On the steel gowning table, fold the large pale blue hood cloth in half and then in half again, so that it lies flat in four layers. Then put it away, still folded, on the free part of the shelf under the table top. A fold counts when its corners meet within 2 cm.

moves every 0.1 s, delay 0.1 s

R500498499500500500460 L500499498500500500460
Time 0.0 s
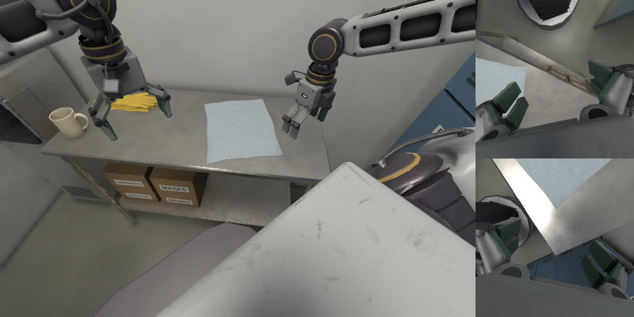C550 R546602363500600501580500560112e614507298 L442577339500600500419500441112e383533258

R500511499502503501460 L507504502501492497460
R500531499506508502460 L517512508503480493460
R497542505508510503460 L524517513504472491460
R491541513509511503460 L526519514504470491460
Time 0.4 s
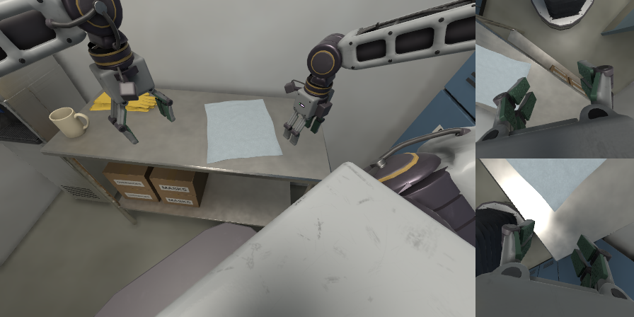C550 R546611364498600506585499553067e614507299 L447580341506600503432507427076e383535259

R485529524508510503472 L526519514505470490464
R478514533507508503500 L526519513505470490500
R474504539506506502500 L526518513505469490500
R474500540505505502500 L526518513505469489500
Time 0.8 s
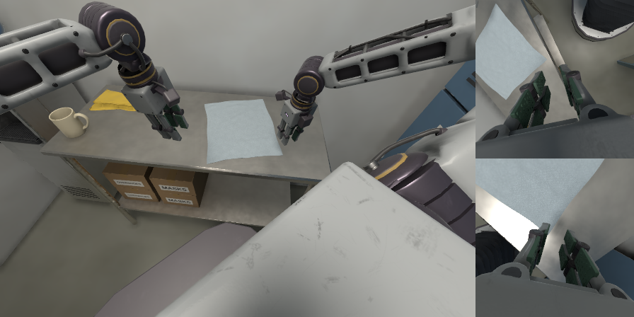C550 R539622376495599516591498542030e612514311 L459589347517598514473518405030e385540261

R476499538504505502500 L524516512505472490500
R478499533504504501500 L521514510504476492500
R481499529504503501500 L519512509504478492500
R485499523503503501500 L515510507503482494500
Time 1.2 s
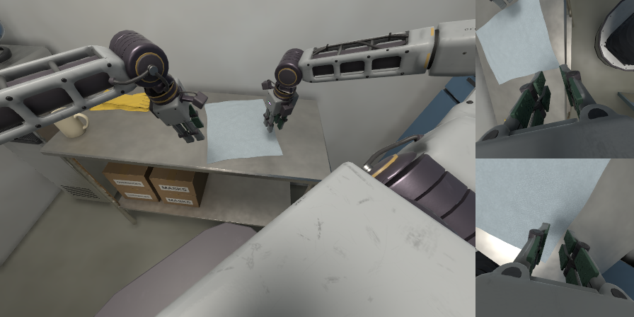C550 R529623392495598521593497536030e611532324 L469596353521594527515524404030e387544263

R488499516502502501500 L510507504503487496500
R491498513502502501500 L508505503502490496500
R493498512502502500500 L508505503502490496500
R493499512502502500500e493556505 L508505503502490497500
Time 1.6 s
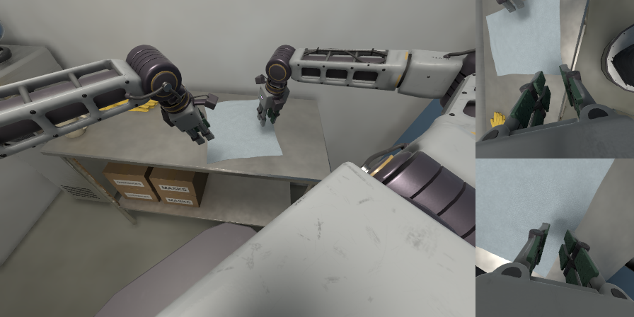C550 R524623400494597524595498532030e610550329 L473600356522592534535525410030e388545265

R492500512502501501500e490554504 L509505503502490497500
R490500516502502501500e483552506 L510507505502488496500
R485499521503503501500 L514509507502484494500e509521508
R482499524503503500500 L516511508503481494500e512528510
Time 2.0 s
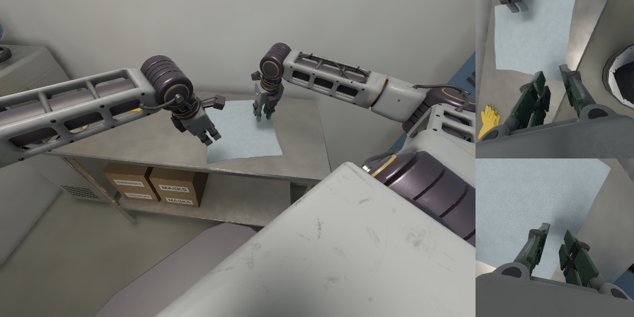C550 R521623407494596526596498529030e606571331 L478603358520590540552525418030e391546267

R480500528504504500500 L518514509504478493500e515522511
R477499534504504501500e479520508 L521514511504474492500e520514513
R475499538504504502500e458521518 L523516512504472491500
R474497541505505501500e451523518 L525517513505471491500
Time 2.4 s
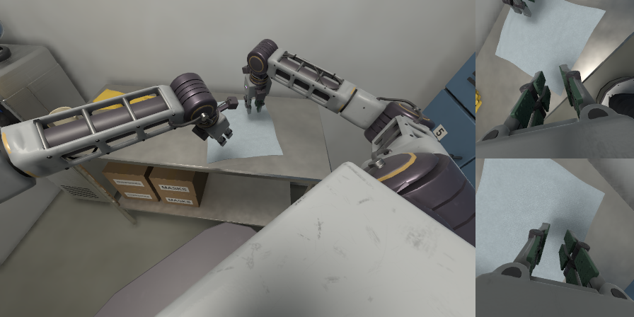C550 R512624421494595531597499524030e594585338 L486610363515586549579520442030e397555271

R473500540505505501500 L525519513505470490500
R474498541505505501500 L524518513505469490500
R474498541505505502500 L525518512505469490500
R474498540506505502500 L525517512506470491500
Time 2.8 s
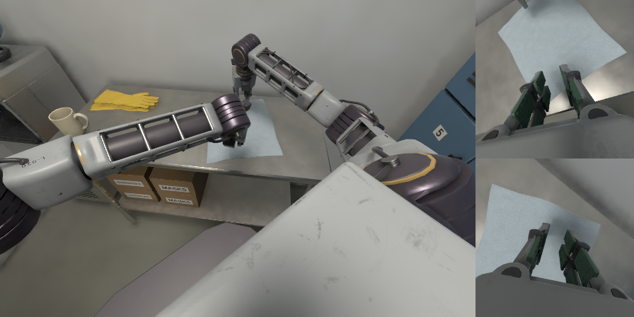C550 R501624439495593535599499516030e574592345 L497619369502581558598508484030e411562277

R480498531505504501500 L519513509505477493500
R490497514 L510505504502488496500
L501499500501497499500
hold
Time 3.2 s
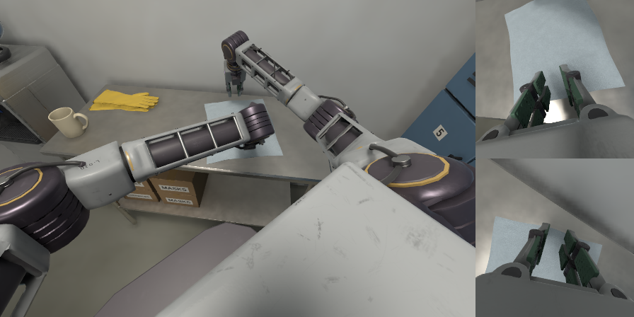C550 R494624450496592539599500512030e559591349 L504624372493579561599500512030e425568280

L499498498
hold
hold
R501497499 L500498498
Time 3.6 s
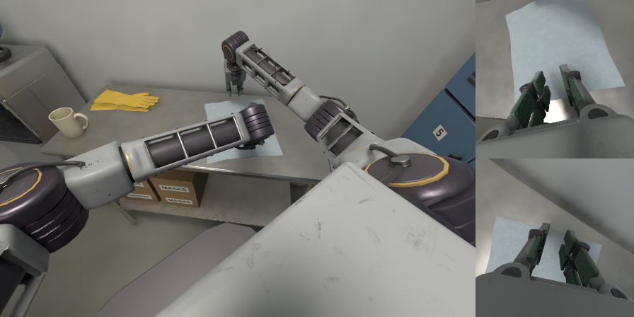C550 R494624450496592540599500512030e560591350 L503623373493579561599500511030e425567280

L500498497
hold
hold
hold
R499510502501500501500 L501510501500499500500
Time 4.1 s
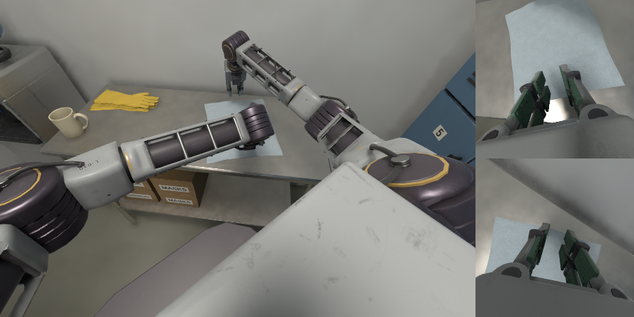C550 R495624450495591540599500512030e560591350 L503623372493579561599500511030e424567280

R498522506 L502522503
R497528507500499500500 L503527503500498500500
R497524506500498500500 L502524503
R498514503 L501514501
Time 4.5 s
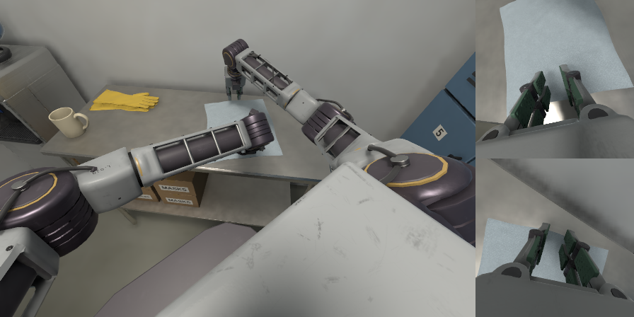C550 R494632453495591540599500512030e557593349 L504632374492579561599500513030e428571280

R500503500501500500500
R501497498 L500498498
L500498498
hold
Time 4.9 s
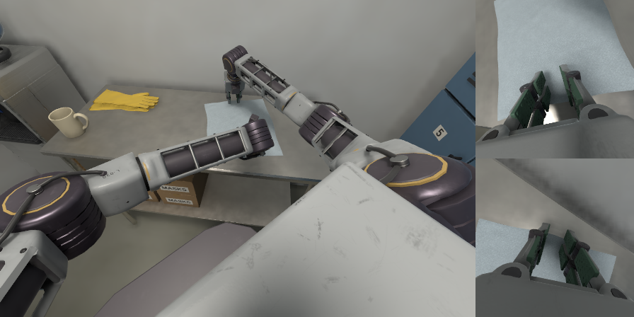C550 R493636454494591541599500513030e556594349 L505636374492579561599500514030e429573280

hold
R500498499
R500499499 L499499499
R500500499 L499500500
R500500500
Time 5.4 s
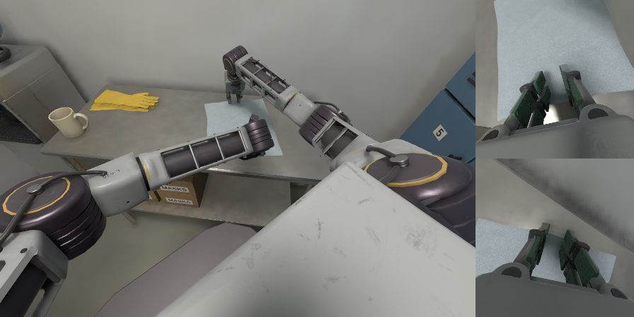C550 R494636454494591541599500513030e556594349 L505636374492579561599500514030e429573280

R500501500 L500500500
L500500500
R499501499 L500500500
hold
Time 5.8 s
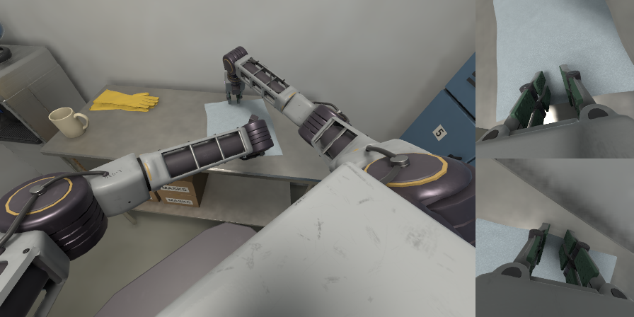C550 R494637454494591541599500513030e556594349 L505637375492579561599500514030e430573280

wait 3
L500500499
hold
R500502499 L500500500
hold
hold
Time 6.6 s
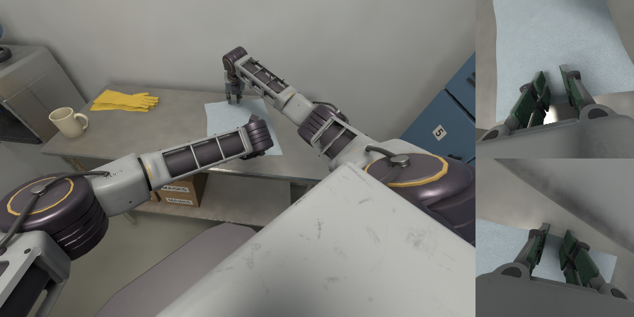C550 R493637455494591541599500513030e555594349 L505637376492579561599500514030e430574280

hold
R500502499500500500490 L499501499500500500490e502517496
R500502498500500500490 L499501499500500500490
R500502498500500500490 L499500499500499500490
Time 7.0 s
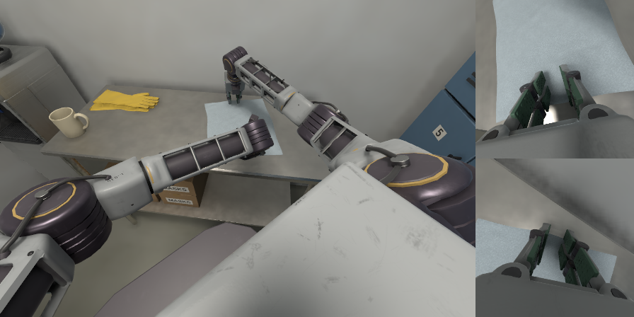C550 R494637455494591541599500513022e555594349 L505637376492579561599500514028e430576280

R500501498500500500490 L500500499500499500490
R500501499500500500491 L500500499500500500490
R499501499500500500497 L500500499500500500491
L499500499500500500497
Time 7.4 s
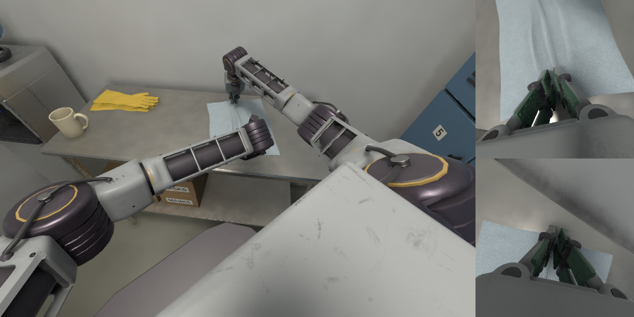C550 R494637455494591540599500513005e555594349 L505637376491579561599500514008e431577279

R500500498
R500500498 L500499499500500500505
hold
hold
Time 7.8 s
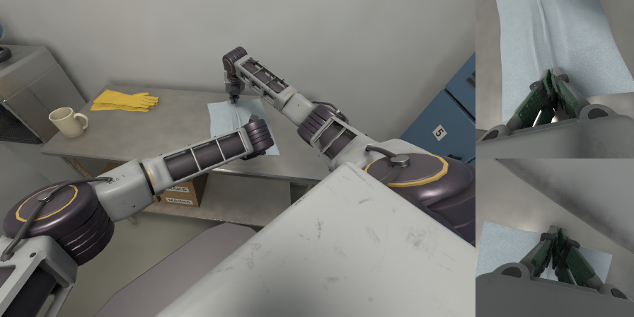C550 R494637455494591540599500513004e555594349 L505637376491579560599500514006e431577279

R500500498501500500495 L499499498500500500495
hold
hold
hold
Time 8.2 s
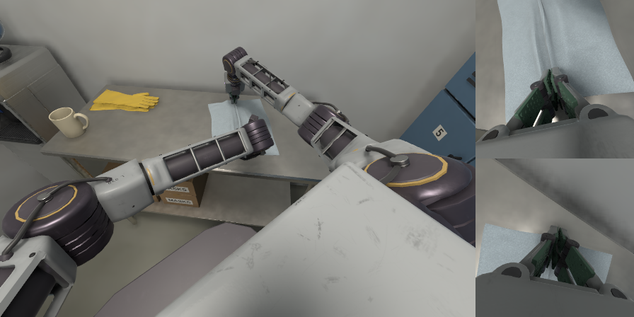C550 R493637455494591541599500513002e555594349 L504637376491579560599500514002e431577279

R500500499
hold
hold
R503483497500506500500 L497482497500507500500
R507465496500513500500 L494464495500513500500
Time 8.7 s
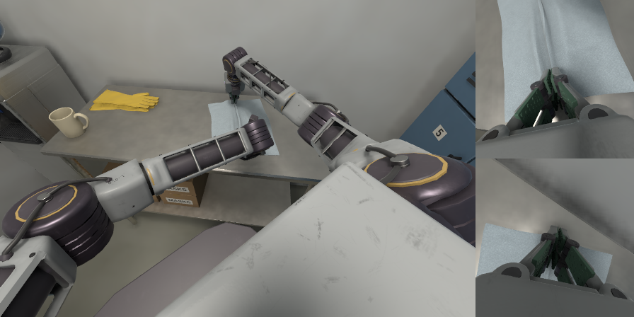C550 R494637455495591541599500512002e555594349 L504637375492579560599500513002e430577279

R508455495500516500500 L490455494500516500500
R508455493500515500500 L490456493500516500500
R510456493500512500500 L488457493500512500500
R512457493499508499500 L487459493500507500500
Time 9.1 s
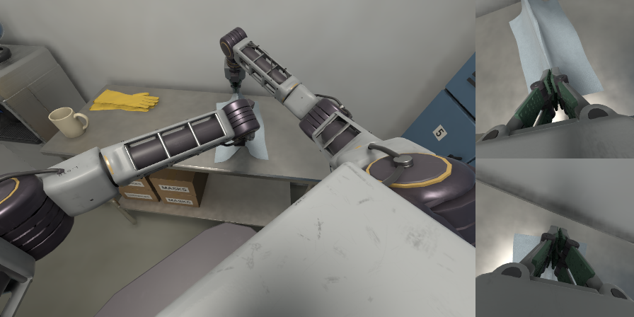C550 R497620452503591541600501491002e556590350 L501619373506579561600500490002e418570278

R513457492499504499500 L484460492500504500500
R510462491500502500500 L480464491
R494479494 L472480494
R475499498 L465498498
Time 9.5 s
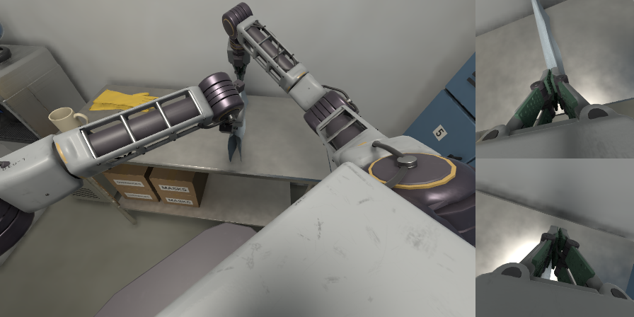C550 R502604450505591541599501486002e558586352 L493603370509578561599500485002e408564275

R465515502 L461514502
R464520504 L462521504
R467523503 L465524503
R469523502 L468524502
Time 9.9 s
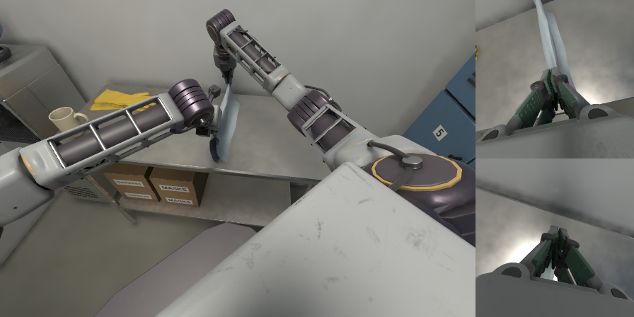C550 R488611451506592540599500485002e548586353 L477610372509579561599500485002e398566270

R470524501 L469526501
R470524502 L468526502
R471524502 L469526502
R474522502 L472523502
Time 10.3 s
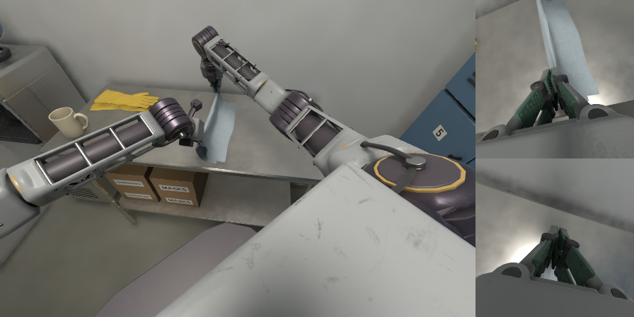C550 R474623453506592540599500485002e536587352 L463622374509579561599501485002e391571265

R477519501 L476521501
R480517500 L478518501
R484511500 L482513500
R488508499 L487509500
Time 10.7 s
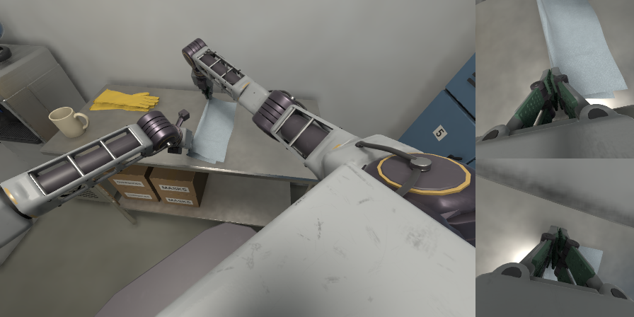C550 R465632455506592540599500485002e524585351 L453631376509579561599501485002e388576261

R489504499 L488506500
R491504499 L490505499
R494501499 L493502499
hold
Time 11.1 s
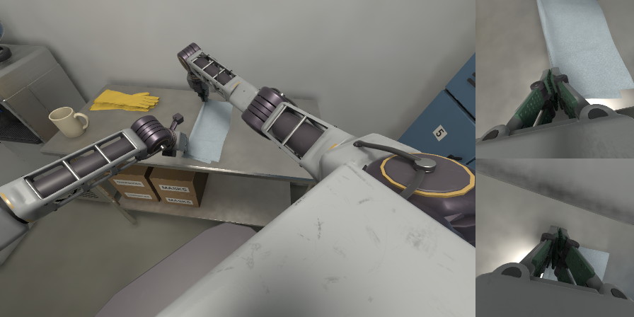C550 R460635455506592540599500486002e517582350 L449634376509579561599500485002e386577259

L500498498
hold
hold
R501498497
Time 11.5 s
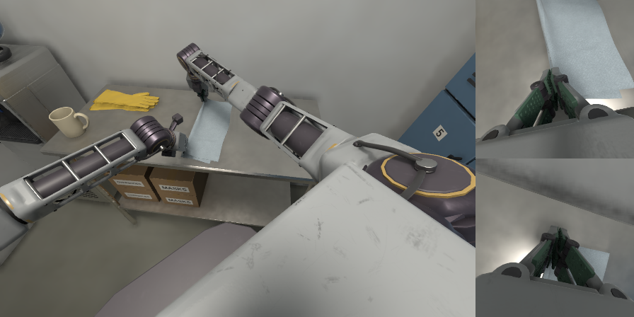C550 R460635456505591540599500486002e516581350 L448634376509579561599501485002e386577259

R501498497501501500500 L497498499499501499500
R502498497501503500500 L493498500500502499500
R502498497500504500500 L489498500500504500500
R501497497500504500500 L488498500500504500500
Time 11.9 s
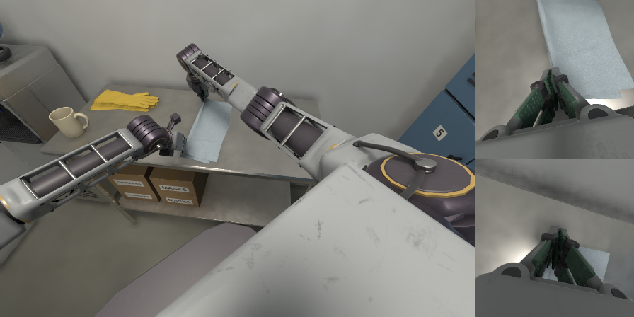C550 R460635455506591540599501483002e516581350 L447634377510579561599500483002e385577258

R501497497500503500500 L491498500500503500500
L496498499
hold
hold
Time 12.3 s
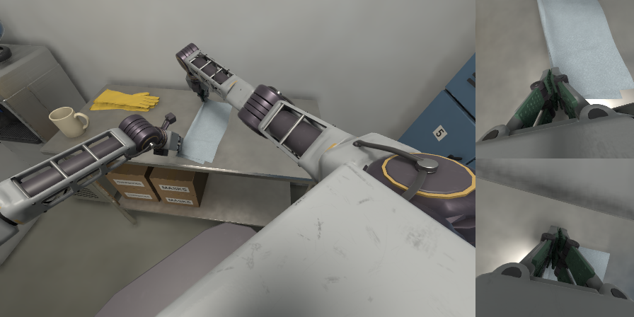C550 R460635455508592540598500480002e515580350 L444634377513579560598500480002e384577257

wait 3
R501497496 L500498497
R501496495
R501497496
hold
